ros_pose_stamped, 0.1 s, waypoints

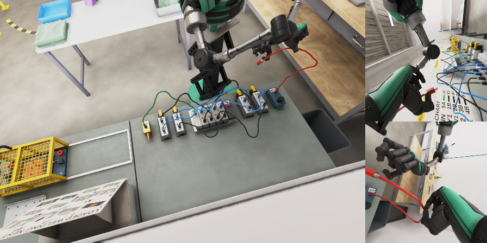R 525 -83 424, 57 36 -74, -53 85 1, 0, tips 17 38 108, 19 53 109, 7 46 62, -10 43 56, -22 42 51. L 406 -133 324, 47 -82 -33, 65 57 -51, 17, tips 18 -25 106, 17 -69 108, 6 -43 74, -10 -40 66, -21 -39 60. Base. Camera 705 -821 992, -40 23 -89, 65 75 -9
right_pose: {position: {x: 0.5251, y: -0.0827, z: 0.4236}, orientation: {x: -0.254, y: 0.896, z: 0.103, w: 0.349}}
right_gripper: {position: 0.0000}
right_thumb: {thumb_x: 0.0175, thumb_y: 0.0383, thumb_z: 0.1075}
right_index: {index_x: 0.0188, index_y: 0.0527, index_z: 0.1091}
right_middle: {middle_x: 0.0068, middle_y: 0.0456, middle_z: 0.0623}
right_ring: {ring_x: -0.0104, ring_y: 0.0431, ring_z: 0.0556}
right_little: {little_x: -0.0219, little_y: 0.0417, little_z: 0.0505}
left_pose: {position: {x: 0.4057, y: -0.1327, z: 0.3237}, orientation: {x: 0.196, y: 0.791, z: -0.419, w: 0.401}}
left_gripper: {position: 0.0165}
left_thumb: {thumb_x: 0.0175, thumb_y: -0.0248, thumb_z: 0.1064}
left_index: {index_x: 0.0172, index_y: -0.0692, index_z: 0.1078}
left_middle: {middle_x: 0.0064, middle_y: -0.0434, middle_z: 0.0742}
left_ring: {ring_x: -0.0098, ring_y: -0.0400, ring_z: 0.0659}
left_little: {little_x: -0.0209, little_y: -0.0391, little_z: 0.0599}
base: {forward: 0.0000, left: 0.0000, turn_left: 0.000}

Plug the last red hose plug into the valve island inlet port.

right_pose: {position: {x: 0.5247, y: -0.0822, z: 0.4242}, orientation: {x: -0.250, y: 0.898, z: 0.100, w: 0.349}}
right_thumb: {thumb_x: 0.0184, thumb_y: 0.0484, thumb_z: 0.1016}
right_index: {index_x: 0.0209, index_y: 0.0435, index_z: 0.1030}
right_middle: {middle_x: 0.0068, middle_y: 0.0457, middle_z: 0.0623}
right_ring: {ring_x: -0.0107, ring_y: 0.0434, ring_z: 0.0555}
right_little: {little_x: -0.0214, little_y: 0.0417, little_z: 0.0504}
left_pose: {position: {x: 0.4056, y: -0.1327, z: 0.3234}, orientation: {x: 0.195, y: 0.791, z: -0.419, w: 0.401}}
left_gripper: {position: 0.0166}
left_thumb: {thumb_x: 0.0175, thumb_y: -0.0246, thumb_z: 0.1064}
left_middle: {middle_x: 0.0064, middle_y: -0.0431, middle_z: 0.0745}
left_ring: {ring_x: -0.0099, ring_y: -0.0399, ring_z: 0.0659}
left_little: {little_x: -0.0207, little_y: -0.0391, little_z: 0.0600}
base: {forward: 0.0000, left: 0.0000, turn_left: -0.001}
